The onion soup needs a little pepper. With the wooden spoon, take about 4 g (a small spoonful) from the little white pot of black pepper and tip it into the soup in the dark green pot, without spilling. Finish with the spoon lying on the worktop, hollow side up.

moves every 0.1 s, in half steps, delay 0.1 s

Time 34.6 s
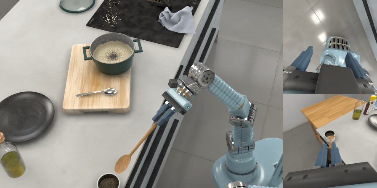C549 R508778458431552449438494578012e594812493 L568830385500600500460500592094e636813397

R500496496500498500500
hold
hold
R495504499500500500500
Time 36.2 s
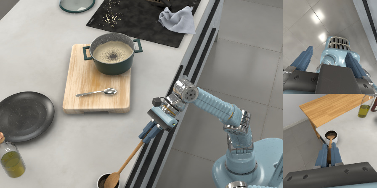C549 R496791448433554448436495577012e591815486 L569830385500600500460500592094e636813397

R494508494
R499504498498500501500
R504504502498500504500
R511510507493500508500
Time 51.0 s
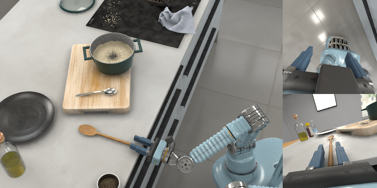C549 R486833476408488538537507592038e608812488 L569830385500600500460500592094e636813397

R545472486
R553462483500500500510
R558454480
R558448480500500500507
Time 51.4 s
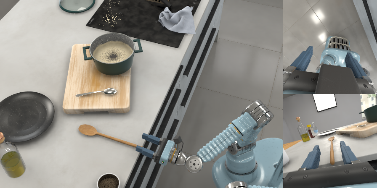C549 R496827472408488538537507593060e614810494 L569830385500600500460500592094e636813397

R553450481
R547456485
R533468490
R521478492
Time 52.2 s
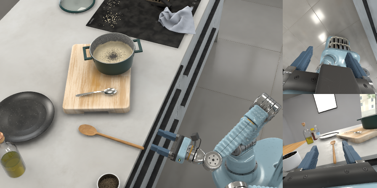C549 R508816468408488537537507593073e620810499 L569830385500600500460500592094e636813397

hold
hold
hold
hold
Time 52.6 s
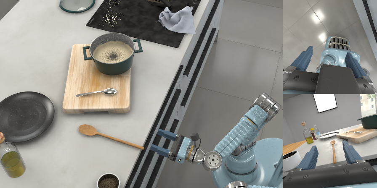C549 R508816468408488537537507593070e620810499 L569830385500600500460500592094e636813397

hold
hold
hold
hold
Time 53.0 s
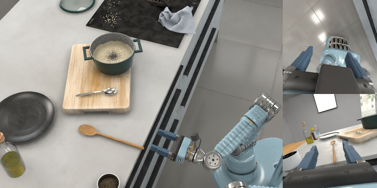C549 R508816468408488537537507593070e620810499 L569830385500600500460500592094e636813397

hold
hold
hold
hold
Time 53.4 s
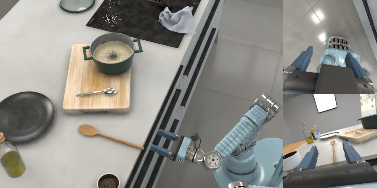C549 R508816468408488537537507593070e620810499 L569830385500600500460500592094e636813397

hold
hold
hold
hold
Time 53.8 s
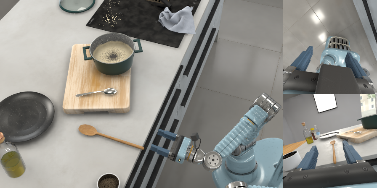C549 R508816468408488537537507593070e620810499 L569830385500600500460500592094e636813397

done
